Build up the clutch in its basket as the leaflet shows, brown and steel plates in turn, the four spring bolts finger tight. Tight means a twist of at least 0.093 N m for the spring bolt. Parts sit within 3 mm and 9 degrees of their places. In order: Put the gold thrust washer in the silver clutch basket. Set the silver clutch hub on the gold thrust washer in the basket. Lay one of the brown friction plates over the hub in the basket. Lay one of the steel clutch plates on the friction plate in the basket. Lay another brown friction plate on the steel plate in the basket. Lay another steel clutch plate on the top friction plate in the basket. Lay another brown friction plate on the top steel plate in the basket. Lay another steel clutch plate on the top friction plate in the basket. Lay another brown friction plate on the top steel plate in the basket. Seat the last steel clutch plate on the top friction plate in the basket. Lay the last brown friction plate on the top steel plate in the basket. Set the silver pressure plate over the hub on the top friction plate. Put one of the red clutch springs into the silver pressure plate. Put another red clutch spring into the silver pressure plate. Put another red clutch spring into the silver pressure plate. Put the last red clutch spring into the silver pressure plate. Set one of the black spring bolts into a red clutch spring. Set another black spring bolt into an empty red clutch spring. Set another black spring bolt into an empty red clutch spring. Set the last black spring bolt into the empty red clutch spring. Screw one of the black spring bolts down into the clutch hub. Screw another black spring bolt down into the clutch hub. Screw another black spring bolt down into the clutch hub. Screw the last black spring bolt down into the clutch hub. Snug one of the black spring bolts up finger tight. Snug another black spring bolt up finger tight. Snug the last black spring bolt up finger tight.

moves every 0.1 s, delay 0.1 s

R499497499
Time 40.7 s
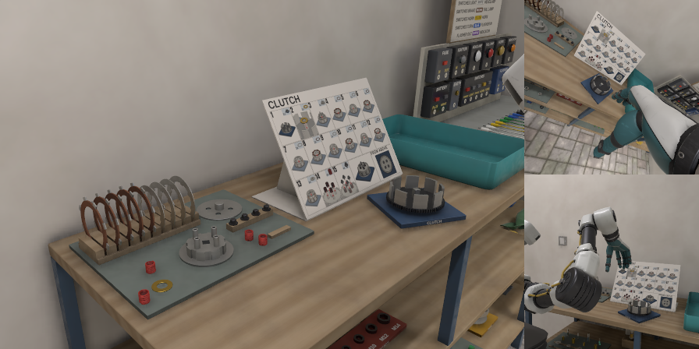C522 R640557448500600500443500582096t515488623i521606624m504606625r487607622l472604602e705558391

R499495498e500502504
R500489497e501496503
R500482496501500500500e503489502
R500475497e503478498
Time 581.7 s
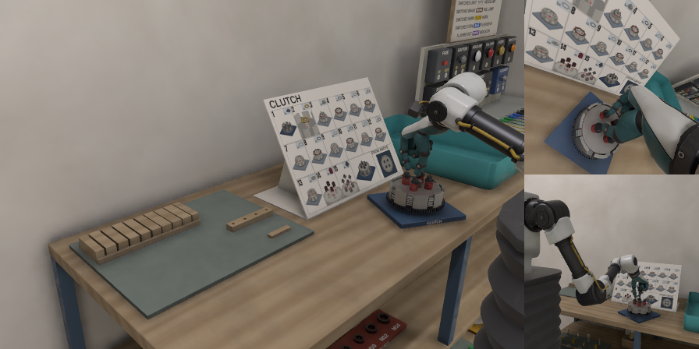C522 R593606506501600499453501588009t515529624i515564625m507543574r490540566l478539559e647579422

R497498507500449501500
R497498507500451501500
R497498506499454501500
R497500505499463501500
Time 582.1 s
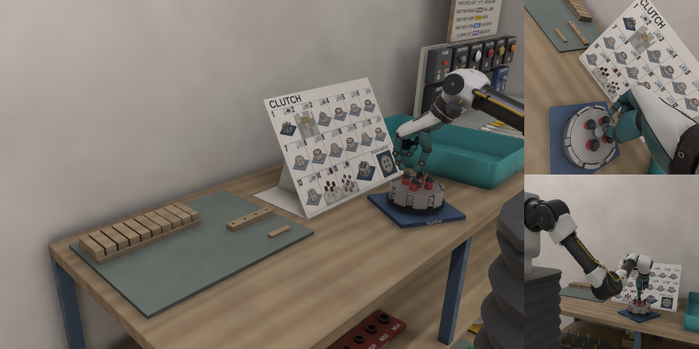C522 R592606509501600500407501536009t515529624i515564625m507543574r490540566l478539559e653570434

R498503503500474501500
R499508500500486501500
R500509499
R501507498500499500500
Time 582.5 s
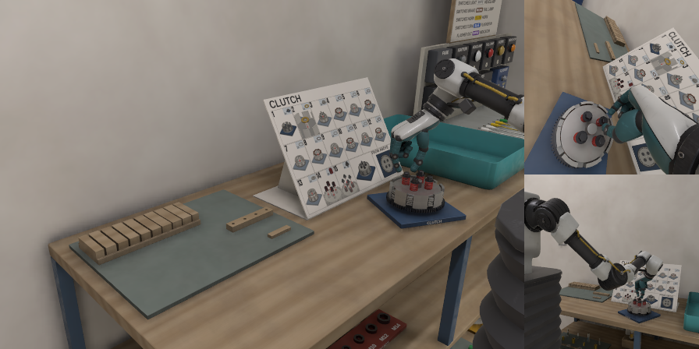C522 R591608511500600500400500497009t515529624i515564625m507543574r490540566l478539559e646564442

hold
hold
hold
hold
R500498498500492500500t500505500i501496500
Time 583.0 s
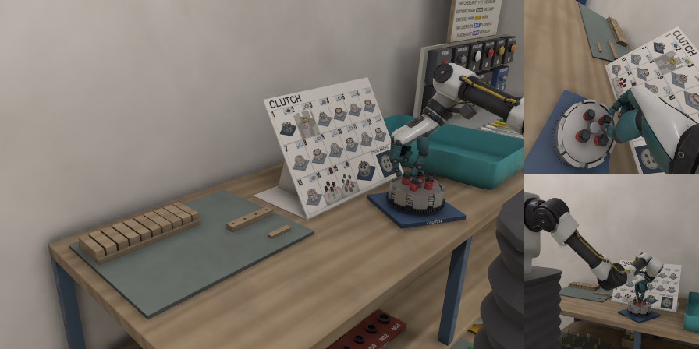C522 R591610511500600500400500496009t515529624i515564625m507543574r490540566l478539559e646564442

R500498498500486500500
R499498498500488500500i500496500
R499498498t499499500i500495500
Rt500506498i501496498m500500499
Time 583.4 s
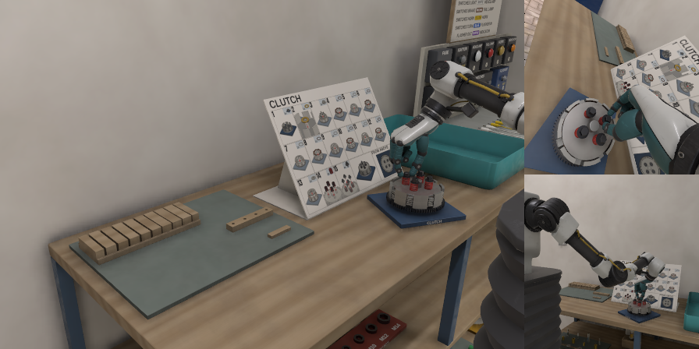C522 R591610511500600500401500483005t516532625i516561625m507543574r490540566l478539559e643562444

Rt500509497i501495498m500500498r500500498l501500499
Rt500510498i501494498m500500497r500500497l501501498
Ri501494499m500500497
Rt501509498i501492498m500500497r500500497l500500498
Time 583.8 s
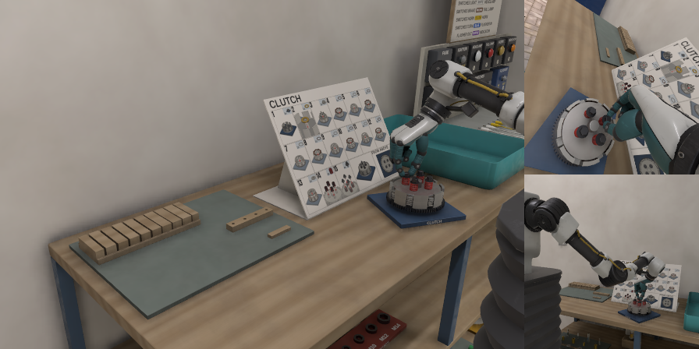C522 R591610511500600500402500482001t515534624i516558625m507543572r490540564l479539558e642562444

R500500498t501510497i501491497m500500497l500500498
R500502498t501512496i501490496r500501498l500500498
R500504498t501514496i502489496m500501498r500501498l500501498
R500505498
R501506498t501515495i502487495m500500498r500501498l500501498
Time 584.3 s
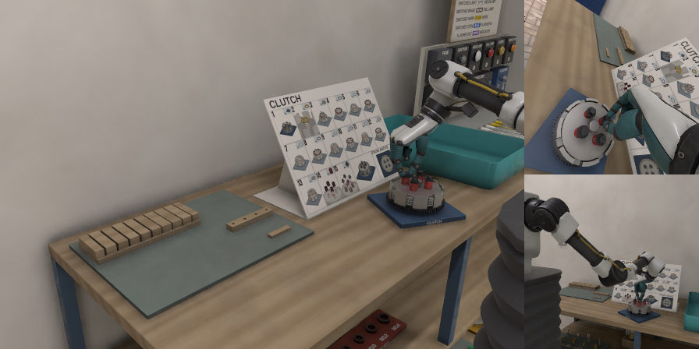C522 R591610511500600500402500482001t515535624i516557625m507543569r490541561l479540556e642562444

Rt502516494m500500498
Rt502517494i503485494m500500498r500501498
Rt502518494i503484494m500500498l500500499
Rt502519493i503483493
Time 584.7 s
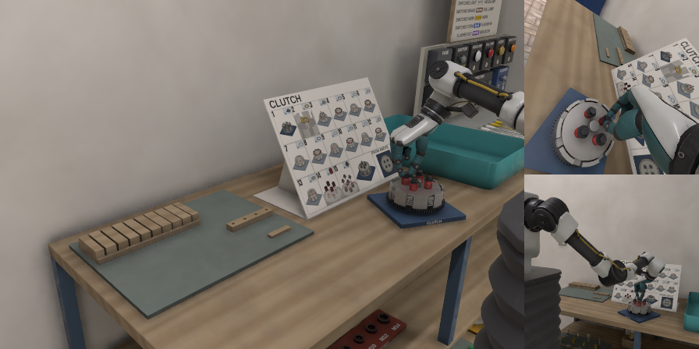C522 R591610511500600500402500482000t515535624i516557624m507544566r490542559l478541553e642562444

R501506498499501499500t503520493i503482493m500500498r499501499l500500499
R501505498500509499500t503521492i503481492r499501498l500501499
R501505498500517499500
R502505498500521500500
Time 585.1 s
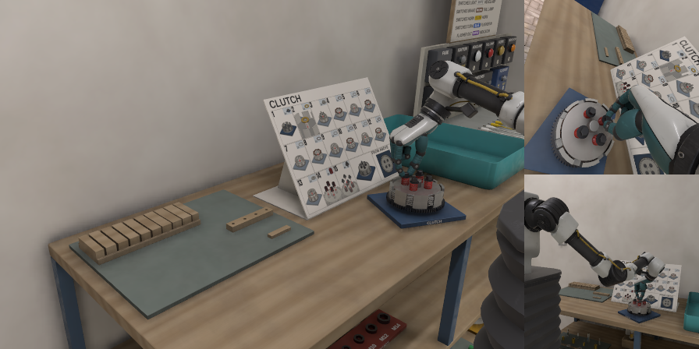C522 R591610511500600500401500487000t514535624i518556625m507544564r490543557l478541552e643563444

R502505499499523500500t504522492m500501499l501500499
R501505499499523499500
R501505499500523499500
R501505499500523499500
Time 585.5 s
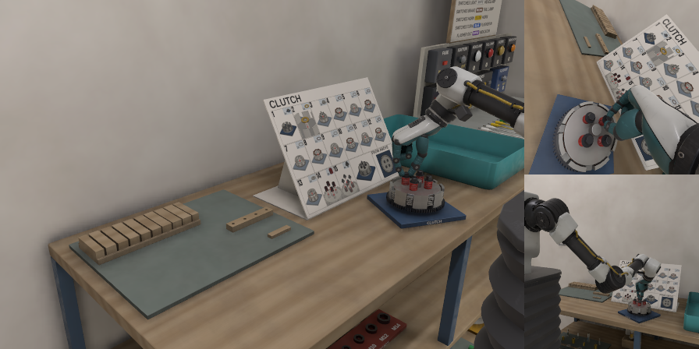C522 R591610511500600500401500516000t514536624i516557624m507545563r489543556l478542551e649567438

R501505498500523500500
R501505498500523500500
R501505498500522500500t506522492
R501505499499514499500
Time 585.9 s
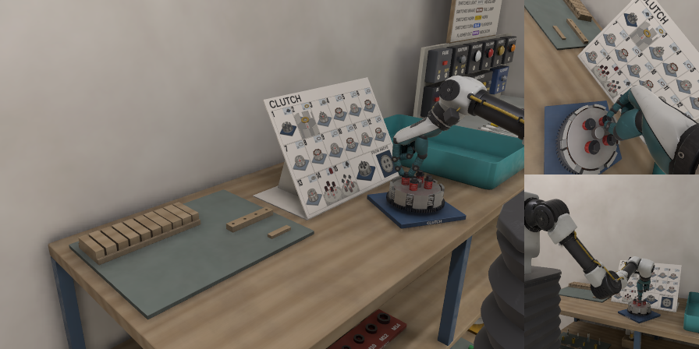C522 R591610511499600501411499546000t513536624i516557625m507545563r490543556l478542551e652572433

R500505499499506499500
hold
R501505498
hold
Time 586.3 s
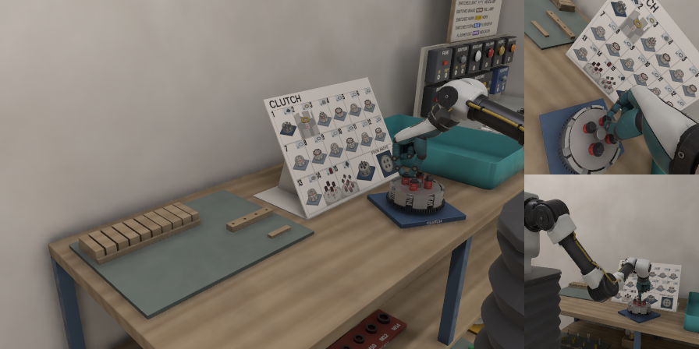C522 R591610511499600500418499557000t514536624i516557625m507545563r490543556l478542551e651573431

hold
hold
R501505498499509499500
R501505498499518499500
R501505498500523499500
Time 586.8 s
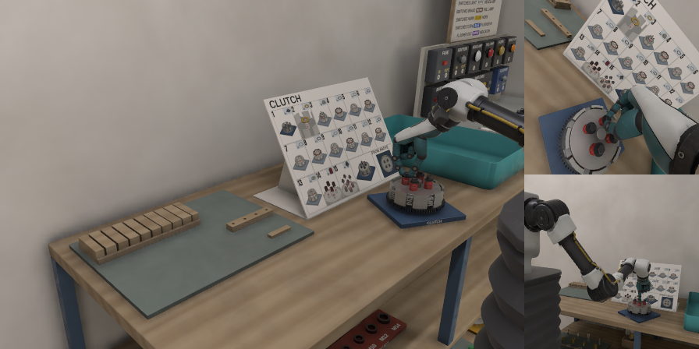C522 R591610511500600500422500563000t514536624i516557625m507545563r490543556l478542551e651574430

R501505498500523499500
R501506498500522500500
R501506498499523500500
R501505498499523499500t506522491
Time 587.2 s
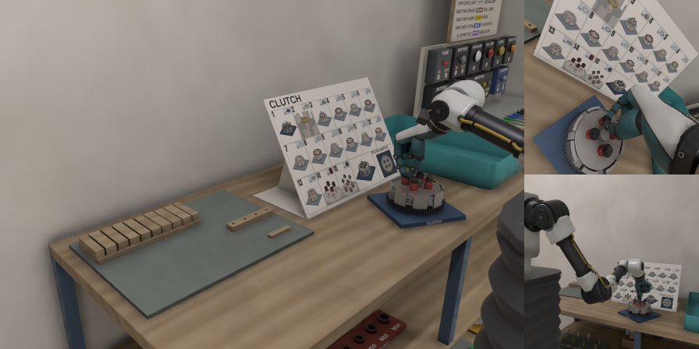C522 R592610511499600501445499583000t514536624i516557625m507545563r490543556l478542551e647577425

R500505498499523499500
R500506498499523499500
R501505498499521499500
R501505498499514499500
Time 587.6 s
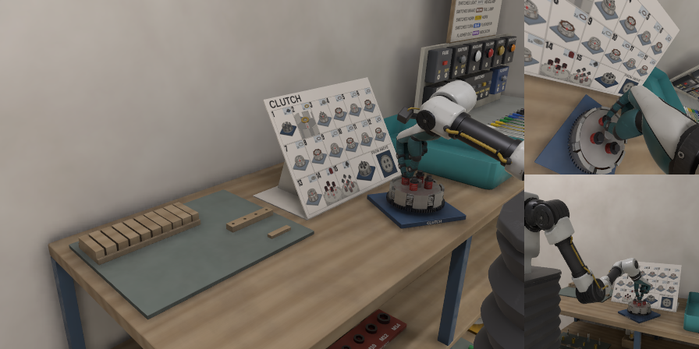C522 R592610511499600500474499596000t515536624i516557625m507545563r490543556l478542551e640580421

hold
R500505498
hold
hold
R501505498500509500500
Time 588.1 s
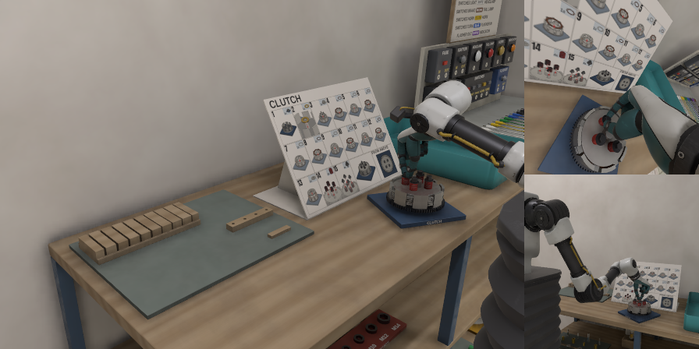C522 R592610511500600500482499598000t515536624i516557625m507545563r490543556l478542551e637580420

R501505498500518500500
R500506498499523499500
R500506498499523499500
R500505497499523499500
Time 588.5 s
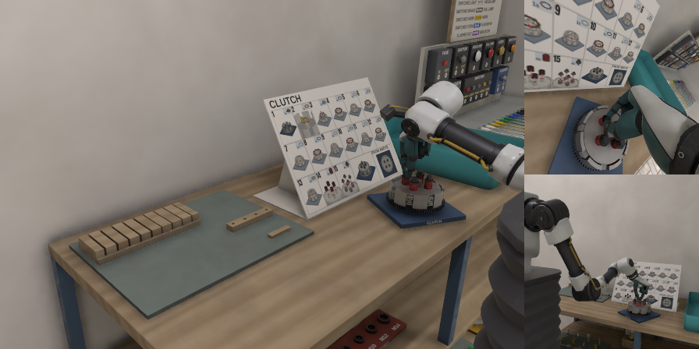C522 R592610511500600501505499600000t515536624i516557625m507545563r490543556l478542551e633580419

R501505498499523500500
R501506498499523500500
R501506497499523500500
R500505497499523499500
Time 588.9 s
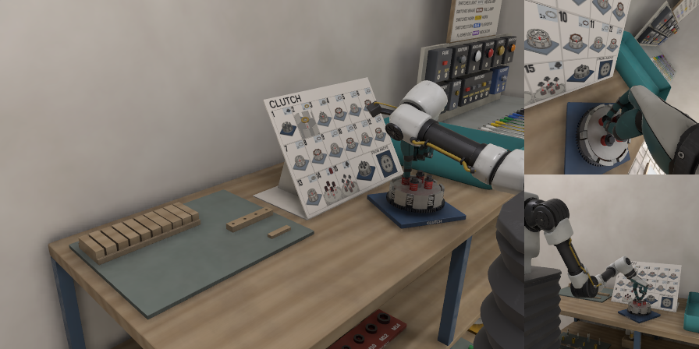C522 R592610511499600501536499593000t515536624i517557625m507545563r490543556l478542551e625579420

R500505497499521499500
R500505498499514499500
hold
Rt507522491
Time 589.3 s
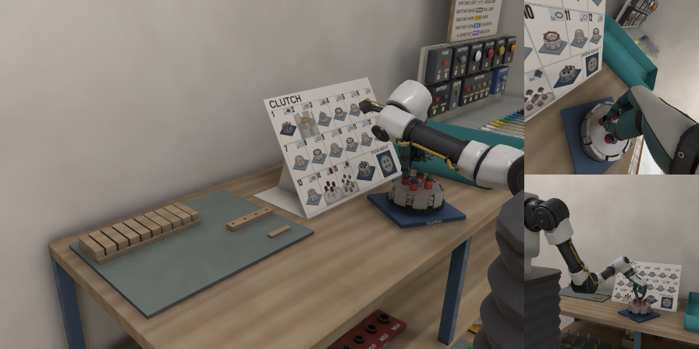C522 R592610511500600501557499582000t515536624i517556625m507545563r490543556l478542551e619576421

R501505497
hold
R501505498499505500500
R500505498499513500500
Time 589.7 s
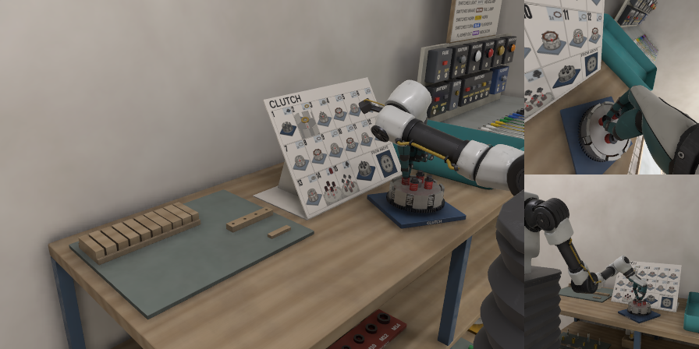C522 R592610511500600501557499582000t516536624i517557625m507545563r490543556l478542551e619576421

R500505497499520500500
R500505497499523500500
R500505497499523500500
R500505497499523500500
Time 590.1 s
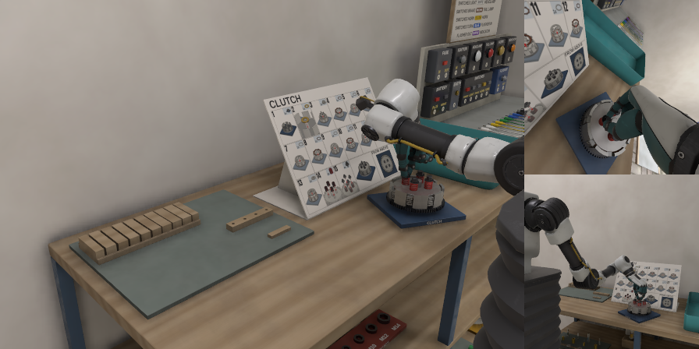C522 R592610511500600501577499564000t516536624i517556624m507545563r490543556l478542551e614572424

R500505497499523500500
R500505497499523500500
R500505497499523500500
R500505497499523500500
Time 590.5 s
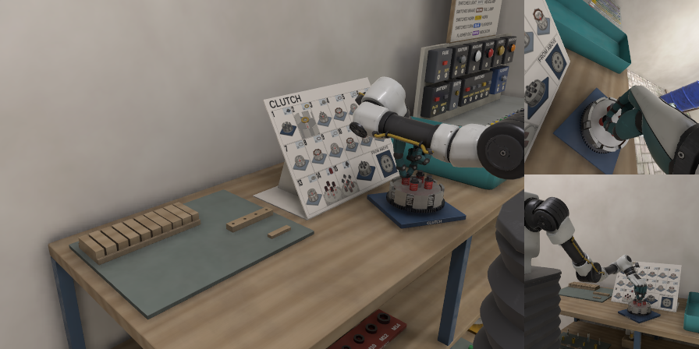C522 R592610511500600502593499538000t514536624i517556624m507545563r490543556l478542551e608566429

R500505497499519500500
hold
Rt511522491
hold
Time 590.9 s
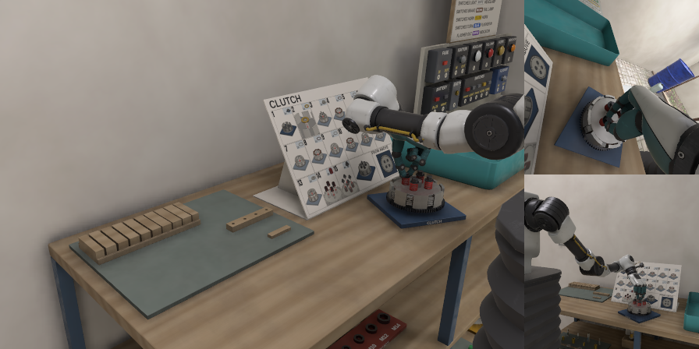C522 R592610511501600502598499518000t512536624i517556624m507545563r490543556l478542551e604559434

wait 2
R500505496499508501500
R500505496499514501500t512523491
R500506497498518500500
R500505497498517500500
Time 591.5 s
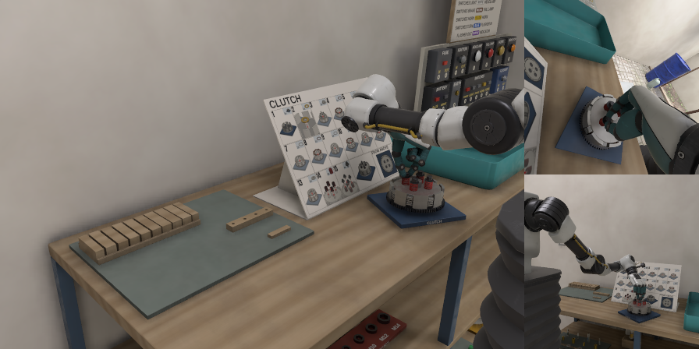C522 R592610511500600502600500510000t512535624i517556624m507545563r490543556l478542551e603557436

R500505496499512500500t514523491i502483493
Rt516524491
hold
hold
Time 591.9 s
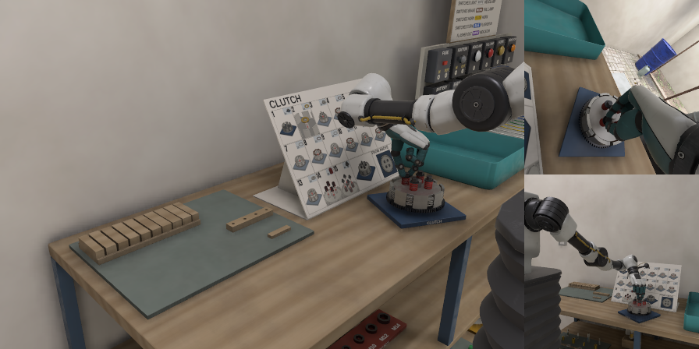C522 R592610511501600501600499494000t510535624i517556624m507545563r490543556l478542551e600549440

hold
R500502496t509512496i501491497
R500499496t500500499i500499500
R500498496t500498500i500502500
Rt500496500i499504500
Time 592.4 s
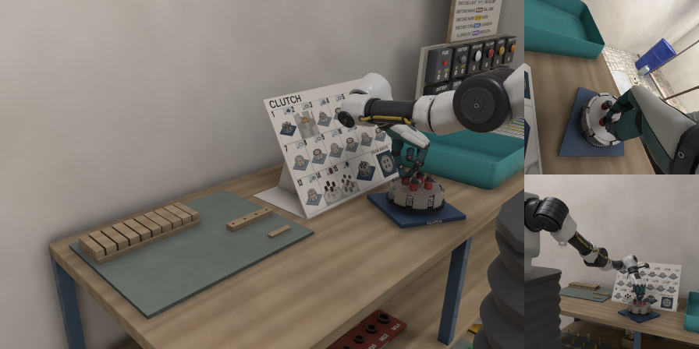C522 R592610511501600501600499494001t510534624i517556624m507545563r490543556l478542551e600550440

Rt501496500i499504500
hold
R500498498
R500498499500497501500t501498500m500500502r500499502l500499501
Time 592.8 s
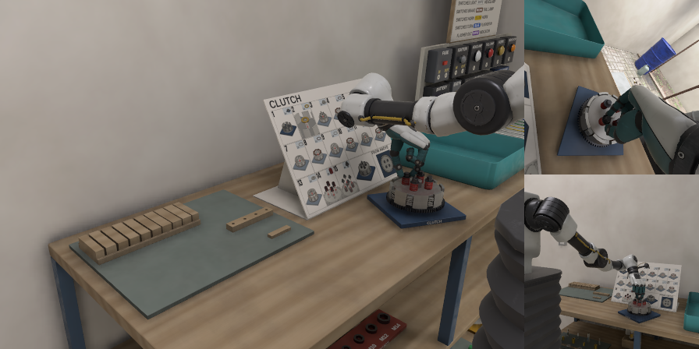C522 R592610510501600500600499493008t510530624i516560625m507545563r490543556l478542551e600550440

R500496499500491501500t503499500i500501500m500498504l500498504
R501496499500481500500
R501496499500469500500i499501500m500498504r500500502l501499503
R501498499500459500500t502500501i499502501m500499504l501500504
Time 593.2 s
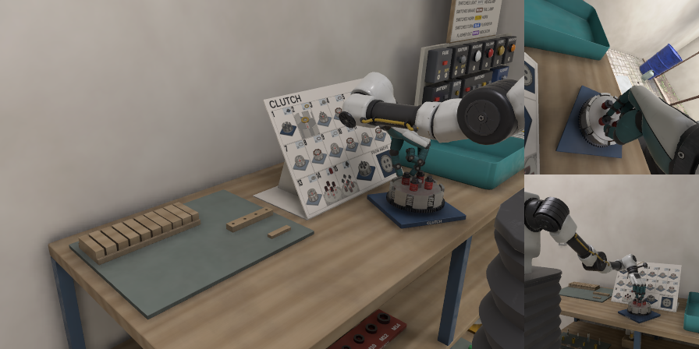C522 R592609511500600500600500506009t512529624i516562625m507543566r490542558l478540554e602556437

R501498499501452500500m499499503r501497504l501500504
R500499499501449500500m499500502r501498504
R500499499501448500500t501501500m500500502
R500499500500448500500m500500502r500500502l500500501
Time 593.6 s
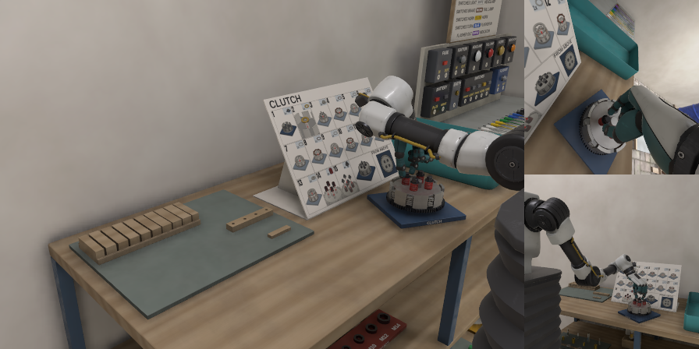C522 R592609511499600500577501564009t514529625i515564626m506542570r490539563l479540558e613571425

R500499500500448500500m500500502r499500502
R500499500501448500500m500501502
R500500499501453500500i499500500
R500500499500462500500r500501501
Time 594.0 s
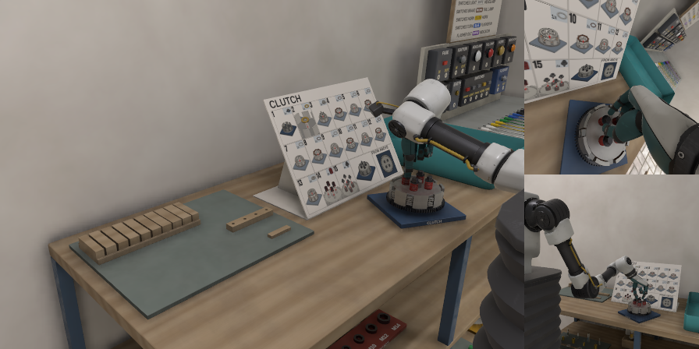C522 R592610511500600500515500599009t515529624i515564626m506542572r490540565l478540559e629579419

R500499499500478501500m500501501
R499499499500492501500
hold
hold
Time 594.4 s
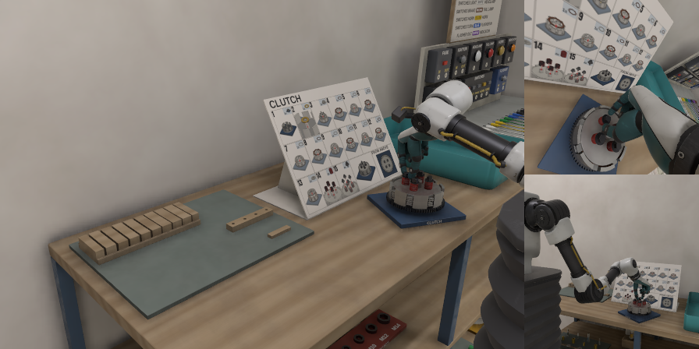C522 R592610511500600500480500598009t515529624i515564626m507543574r490540566l478540559e638580420

hold
hold
hold
hold
R501498499
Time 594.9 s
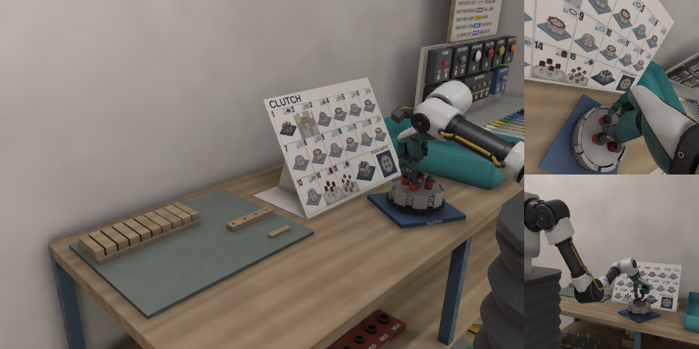C522 R592610511500600500480500598010t515529624i515564626m507544574r490540566l478540559e638580420

hold
hold
Rt500501500i500498500
R500498499500502500500t500505500i501494500
R500498499500504500500i501493500
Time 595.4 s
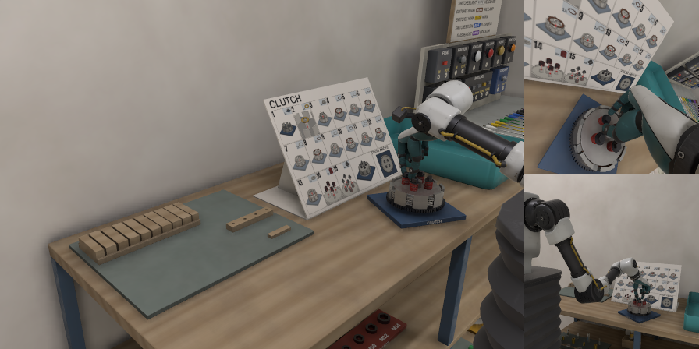C522 R592610511500600500480500598008t515530624i515563626m507544574r490540566l478540559e638580420

R499498499500504500500t500505500i501493500
Rt501503499i501495498
Rt501507498i501491497m500500499r500500498l501500499
Rt501510497i501490496m500500497r500500497l501500498
Rt501510497i501490497r500500497l500500497
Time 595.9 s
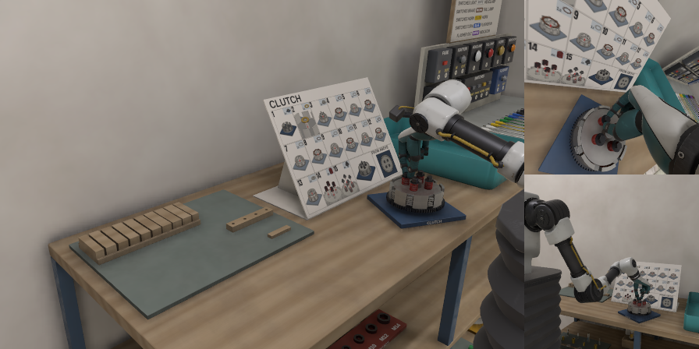C522 R592610511500600500484500599002t515533624i516557625m507544574r490540566l479540559e637580420

Rt501511497i502489497m500500497r500500497
Rt501512496i502488496m500500497l500500498
R500500498t501513496i502487495m500500497r500501498l500501498
R500502498t502515496i503486495m500500497r500501498
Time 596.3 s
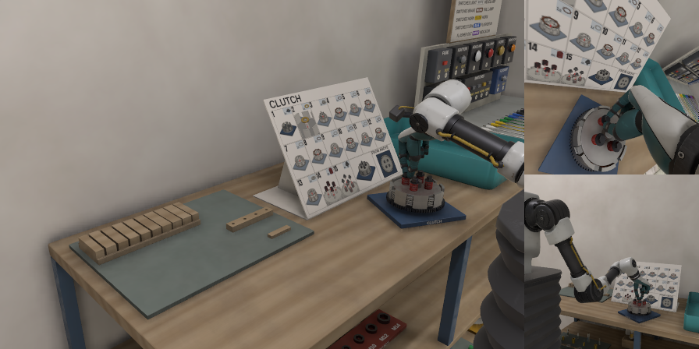C522 R592610511500600500484500599001t514534624i516556626m507544570r490540562l478540556e637580420

R500504498
R500505498t502517494i503484494m500500498r500501498l501500499
R500506498
Rt502518493i502481492m500500498r500501498l500500498
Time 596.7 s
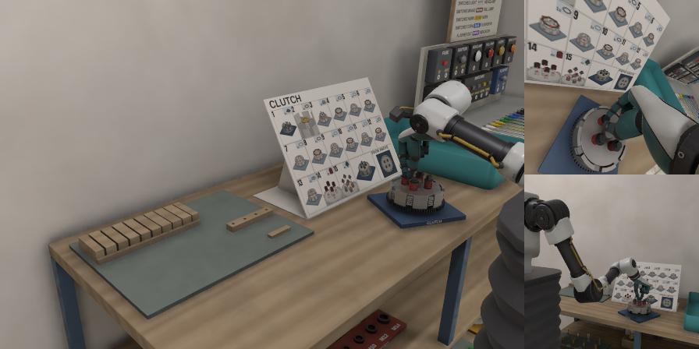C522 R592610511500600501484499599000t515535624i517557626m507544567r490541560l478541554e637580420

hold
Rt502520492i502480491m500501498
Rt503521492i503479491r500501499l500501499
R499506497499501500500t503522492i500478490
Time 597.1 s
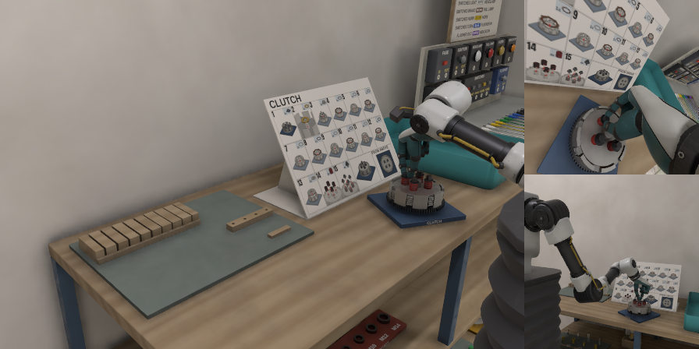C522 R592610512500600501484499599000t514536624i524555625m507545564r490542558l478541553e637580420

R499505497499510499500t507521492i496479490m500500499r499501498
R501506497499519499500
R502506497498524499500t512523491i503480491l500500499
R503506497498525499500
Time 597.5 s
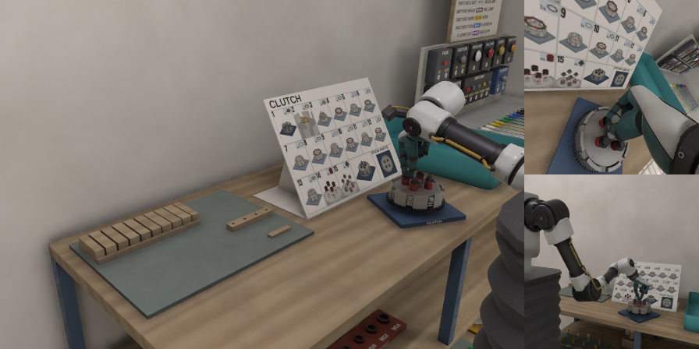C522 R591610512499600502501498600000t509535624i516554625m507545563r489543556l478542552e634580419

R502506496499526499500
R502506496499524499500t512524491i504481492m500500499
R501506496499516499500
hold
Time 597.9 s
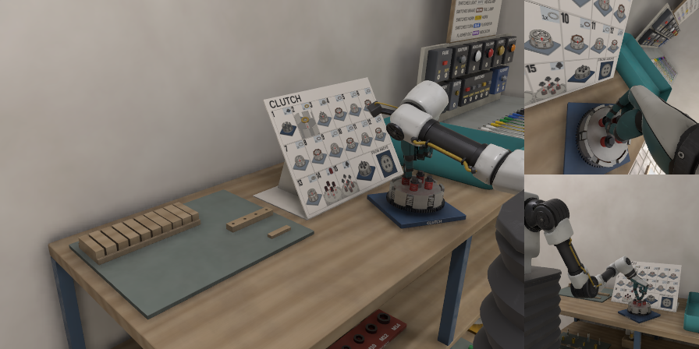C522 R592610512499600502530499595000t510535624i516554625m507545563r489543556l478542551e626579419

hold
Rt514524491
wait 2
R501506496498507499500
R501506496498512499500
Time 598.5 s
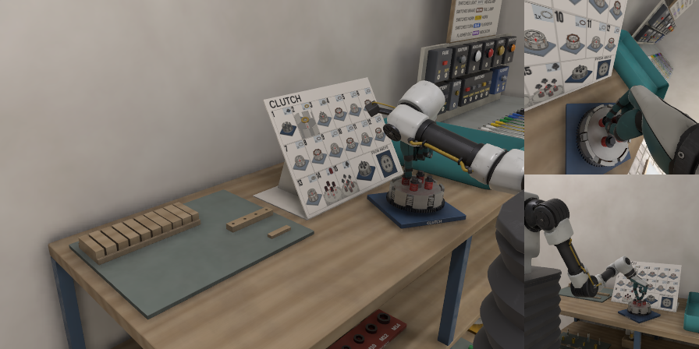C522 R592610512499600502535499594000t510535624i516554625m507545562r489543556l478542551e624578420

R501506496499511500500t515524490i503482492
hold
Ri501480491
Ri495478488
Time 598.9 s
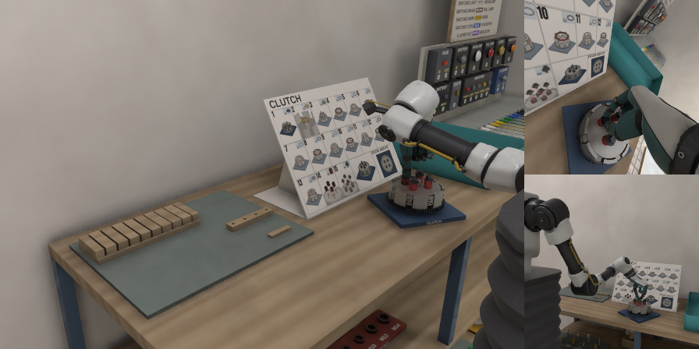C522 R593610511500600501546499589000t514536624i526553625m507545562r489543556l478542551e622577420

hold
Rt515524491i501480491
Ri502483493
hold
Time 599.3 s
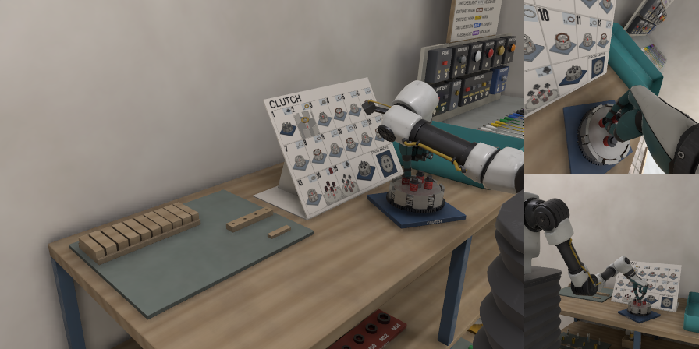C522 R592610512499600502546499589000t510534623i517553625m507545562r489543556l478542551e622577420

hold
R501503497498493499500
R498500499499486500500t502521491i504479490
R497499500499488500500
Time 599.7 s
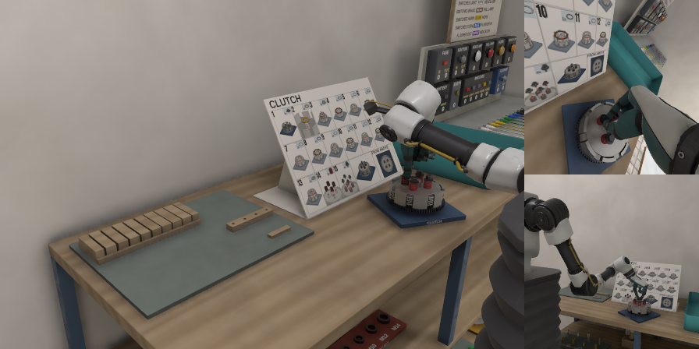C522 R593610511500600501544499590000t517537624i516554625m507545562r489543556l478542551e623578420

R497499500500495500500
hold
hold
hold
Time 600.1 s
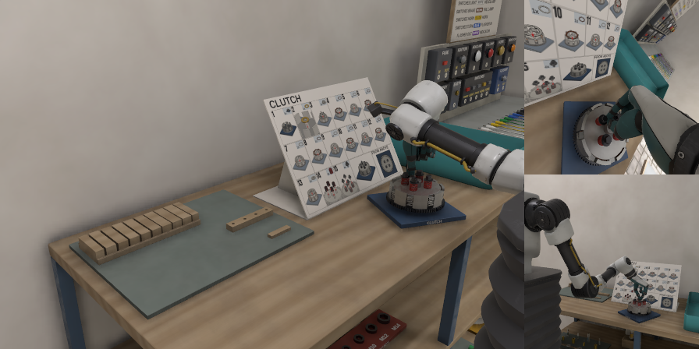C522 R593610511501600500534499594000t511543621i517551624m507545562r489543556l478542551e625579420

R499498499500500500500t506514495
hold
hold
Ri503481491
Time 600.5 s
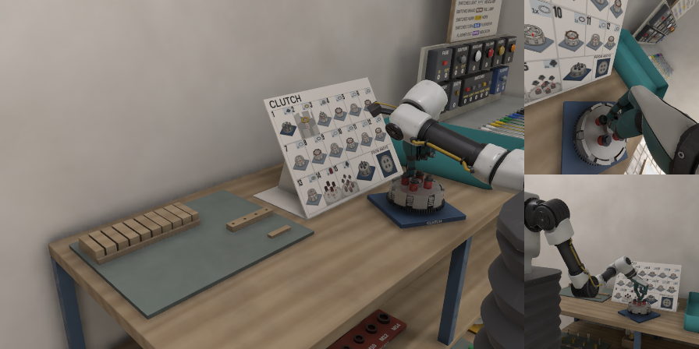C522 R593610511501600500534499594000t511544621i517551624m507545562r489543556l478542551e625579420

R500498499500500500500t506514494
hold
hold
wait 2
R500498499
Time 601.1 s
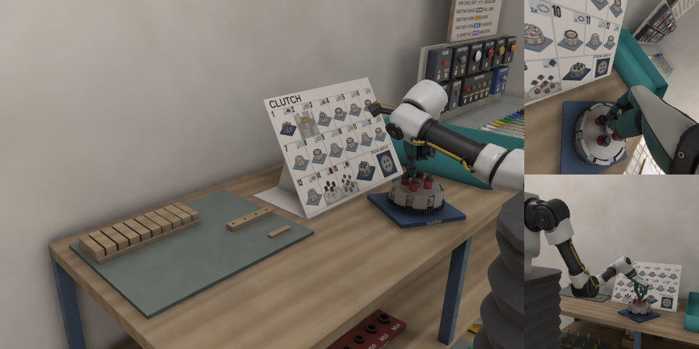C522 R594610511501600500534500594000t512544621i518551624m507545562r489543556l478542551e625579420

hold
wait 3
Rt505510496i501486493m500500502r500499501l501500501
Rt504499500i500498498m500499506r500499502
Rt503488503i498510501m499499509r501497506l501497505
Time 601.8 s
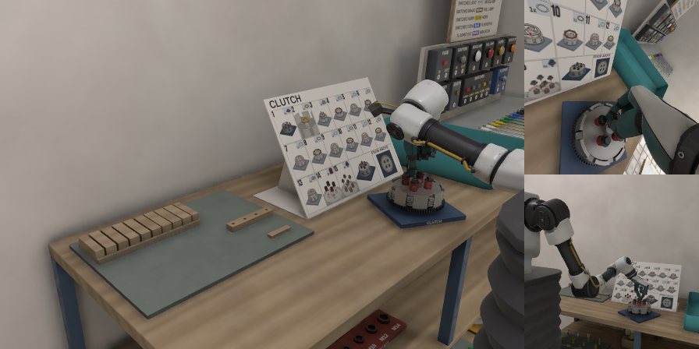C522 R594610511501600500534500594000t512544621i519551624m507545563r489543556l478542551e626579420

Rt503486503i497513502m499501507r500498506l501498505
Rt503488502i498511501m500500506r500499504
Rt503492501i498505500m500500502r500500502l500500502
Rt501497500i499502500m500500501r500500502l500500502
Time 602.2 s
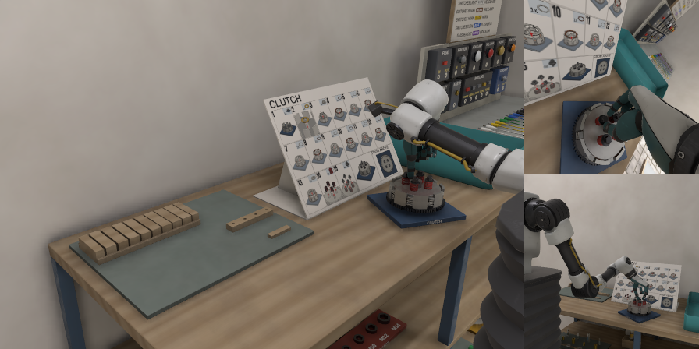C522 R594610511501600500534500594007t514531624i516562626m506544572r490540562l479539556e626579420

Rt500499500m500500501r500500502
Rt500501500r500500502l500500502
Rr500500502
Rt500501500
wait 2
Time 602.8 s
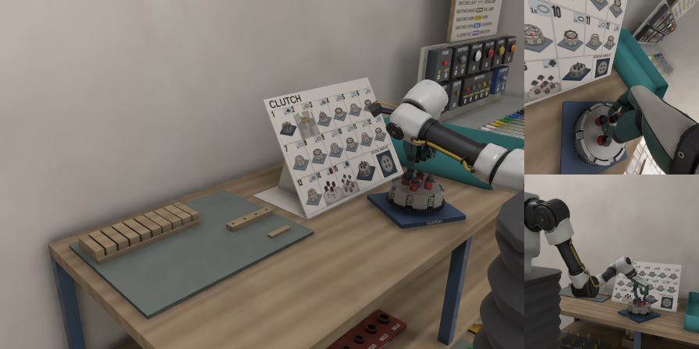C522 R594610511501600500534500594010t516529624i515564626m506544574r490540566l478539559e626579420

R494491497500497501500l501500500
R489484496500493502500
R493486496500479502500
R502493495500464501500
R509498494500452500500
